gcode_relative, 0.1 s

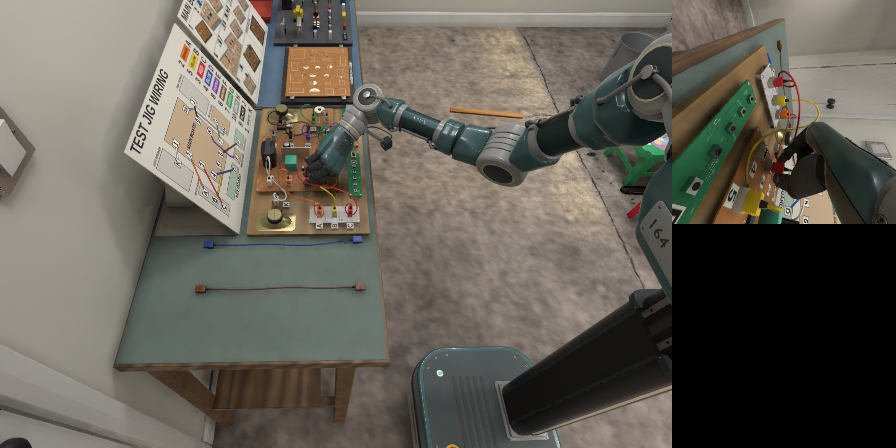R 522 -420 828, 75 1 -66, 9 99 12, 4, tips 13 33 125, 17 57 126, 6 45 62, -11 43 56, -22 42 51. Base. Camera 482 216 1550, -3 -57 -82, -100 2 1

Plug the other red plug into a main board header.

G91 G1 X0.0 Y0.0 Z0.0 A0.0 B0.0 C0.0 S0.0
